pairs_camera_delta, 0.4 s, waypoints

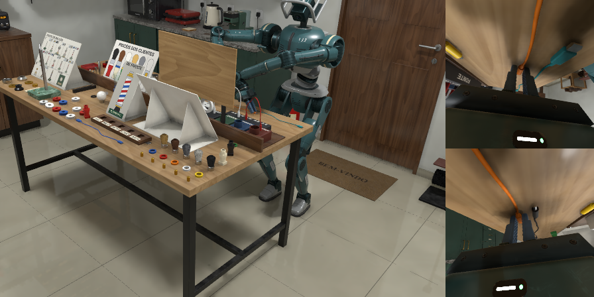R -71 -327 2575, -48 50 72, -69 30 -66, 11. L 170 -212 2367, 40 91 -2, 69 -29 66, 13. Base. Camera 872, 4 -89 -44

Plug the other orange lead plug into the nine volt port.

R: position x=-1 y=-5 z=-3 rotation rx=-0.6 ry=+0.3 rz=-0.8 grip=-11 | L: position x=+0 y=-4 z=-3 rotation rx=+0.6 ry=-0.2 rz=+0.9 grip=-13 | base forward=+0 left=+0 turn_left=+0.0
